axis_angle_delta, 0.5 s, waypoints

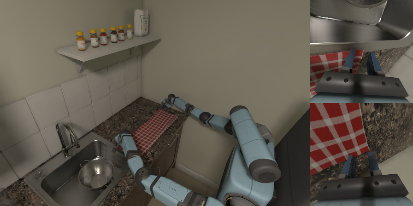R 836 -618 945, 45 1 -89, 89 0 45, 34. L 857 34 946, 42 -1 -91, 91 0 42, 34. Camera 200 655 1921, 42 -72 -54, -84 -53 6

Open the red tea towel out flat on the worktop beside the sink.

right position: -0.6 3.4 4.3; rotation: 0.28 0.30 -0.91 9.0; gripper: 7.7
left position: -2.3 1.9 5.4; rotation: 0.87 -0.47 0.16 0.1; gripper: 6.3
